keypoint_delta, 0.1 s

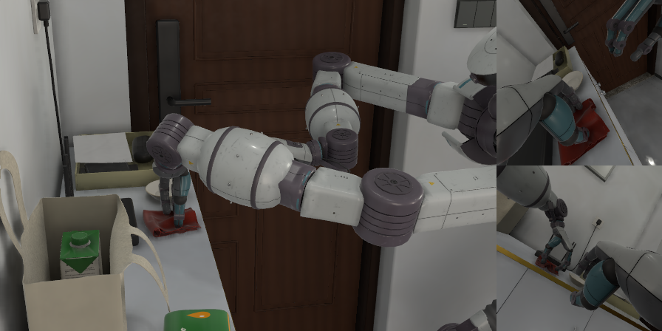R 7 673 1563, -73 67 -14, -66 -74 -12, 43, tips 21 27 153, 30 90 154, 6 90 155. L -157 702 1444, 0 100 1, 27 1 -96, 46, tips 22 -24 153, 29 -89 154, 6 -90 154. Camera 1679, 1 37 93, 100 -1 0

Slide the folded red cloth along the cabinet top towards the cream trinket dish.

R499500500504504500498498499t500500500i500500500m500500500 L499502505498500505500500497t500499500m500499500
